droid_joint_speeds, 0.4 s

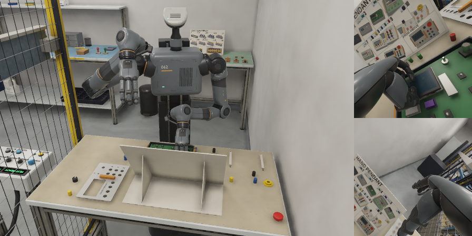R joints 60 55 -18 115 61 -110 49, 570 -206 448, 0 0 -100, 100 0 0, 96, tips 17 -13 122, 29 106 123, 6 107 125, -18 107 121. L joints -2 15 -58 121 -23 -84 51, 386 -10 37, 0 0 -100, -99 11 0, 4, tips 18 -31 106, 25 -59 107, 6 -44 74, -13 -40 66. Torso joints 695. Camera 1590 -121 863, -89 7 -45, 8 100 0

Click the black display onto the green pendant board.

[0.00, 0.00, 0.00, 0.00, 0.00, 0.00, 0.00, 0.00, 0.000, 0.000, 0.000, 0.000, 0.000, 0.000, 0.000, 0.000, 0.000, 0.000, 0.000, 0.000, -0.01, 0.01, -0.01, -0.04, -0.01, 0.05, 0.02, 0.93, -0.001, 0.005, 0.003, -0.001, -0.009, 0.005, 0.000, 0.000, 0.002, 0.000, 0.000, 0.000, 0.000]
